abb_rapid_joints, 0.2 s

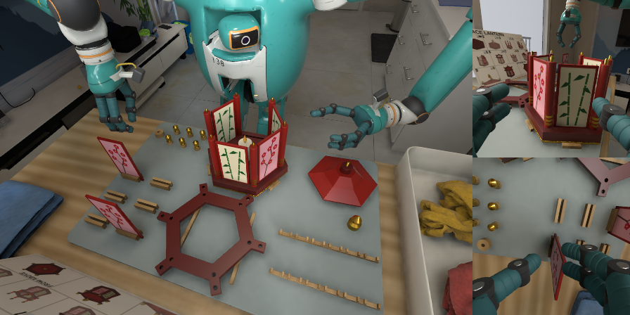R joints 102 60 -78 104 97 -85 53, 473 -143 995, 6 1 -100, 97 22 6, 22, tips 0 -20 145, 12 19 147, -12 19 146. L joints 86 97 -147 115 -132 -73 -89, 302 296 935, 50 -86 0, -86 -50 0, 89, tips 0 54 145, 12 -53 146, -12 -53 147. Torso joints 467. Base. Camera 796 265 1340, -62 -27 -74, -33 94 -7
T_ROB_R: MoveAbsJ [102.3,59.8,-77.8,104.3,97.4,-84.8,53.5], vmax, fine, tool0;
T_ROB_R: g_MoveTo 21.7;
T_ROB_R: Set_thumb [0.0,-19.9,145.4];
T_ROB_R: Set_index [11.5,18.8,146.7];
T_ROB_R: Set_middle [-11.5,19.0,146.4];
T_ROB_L: MoveAbsJ [86.0,97.2,-146.5,115.3,-131.6,-72.6,-89.2], vmax, fine, tool0;
T_ROB_L: g_MoveTo 89.2;
T_ROB_L: Set_thumb [0.0,53.6,145.2];
T_ROB_L: Set_index [11.5,-52.6,146.5];
T_ROB_L: Set_middle [-11.5,-52.8,146.8];
Set_torso [466.7];
Set_base [0.0,0.0,0.0];

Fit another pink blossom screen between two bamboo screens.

T_ROB_R: MoveAbsJ [100.2,63.3,-78.1,100.9,96.7,-84.4,54.9], vmax, fine, tool0;
T_ROB_R: g_MoveTo 21.9;
T_ROB_R: Set_thumb [0.0,-20.0,145.4];
T_ROB_R: Set_index [11.5,19.0,146.7];
T_ROB_R: Set_middle [-11.5,19.1,146.3];
T_ROB_L: g_MoveTo 89.5;
T_ROB_L: Set_thumb [0.0,53.9,145.2];
T_ROB_L: Set_index [11.5,-53.1,146.3];
T_ROB_L: Set_middle [-11.5,-53.4,146.7];
Set_base [0.1,0.0,0.0];
